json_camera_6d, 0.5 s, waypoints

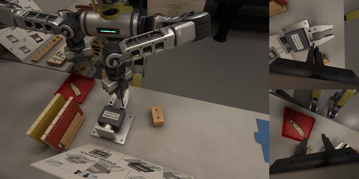R -235 -100 724, 4 63 77, 95 -26 16, 50. L -60 26 629, 4 63 77, 73 -55 41, 4. Base. Camera 638, -4 -63 -77
{"right": {"position": [-0.235, -0.100, 0.724], "rotation": [-0.301, -0.731, 0.613, 0.953, -0.256, 0.163], "gripper": 0.050}, "left": {"position": [-0.060, 0.026, 0.629], "rotation": [-0.685, -0.547, 0.482, 0.728, -0.550, 0.410], "gripper": 0.004}, "base": [0.000, 0.000, 0.000]}

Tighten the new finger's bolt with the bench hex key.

{"right": {"position": [-0.235, -0.100, 0.724], "rotation": [-0.299, -0.729, 0.616, 0.953, -0.256, 0.159], "gripper": 0.049}, "left": {"position": [-0.054, 0.024, 0.631], "rotation": [0.073, -0.773, 0.630, 0.996, 0.030, -0.079], "gripper": 0.000}, "base": [0.000, 0.000, 0.000]}
